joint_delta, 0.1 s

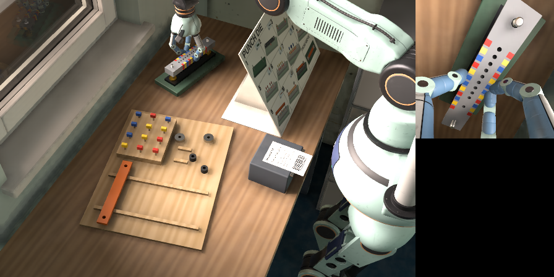R joints 18 72 41 1 67 -1, 646 -212 74, -5 2 -100, 95 -31 -6, 23, tips 0 -34 146, 7 11 141, -4 11 140. Torso joints 322. Base. Camera 85 963 1149, 25 -61 -75, -92 -40 1

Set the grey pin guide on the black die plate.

R500505497500498500486t500535484i480481481m517472476
